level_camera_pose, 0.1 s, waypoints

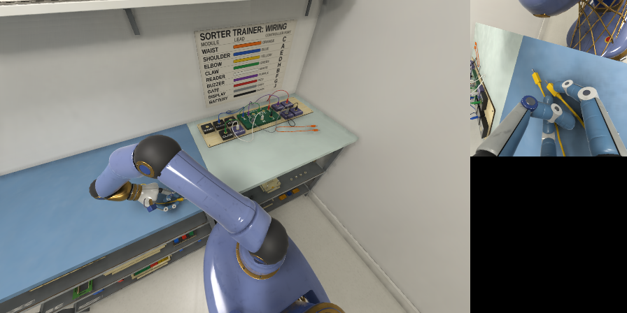R -248 630 292, 71 68 18, -66 73 -17, 26, tips 0 28 102, 15 9 147, -15 8 146. Base. Camera 654, 0 77 64, 100 0 0
R438658323571568518434573483026t500500500i500500500m500500500 B500500500

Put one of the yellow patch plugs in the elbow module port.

R438660323571568518434573483026m501500499 B500499500
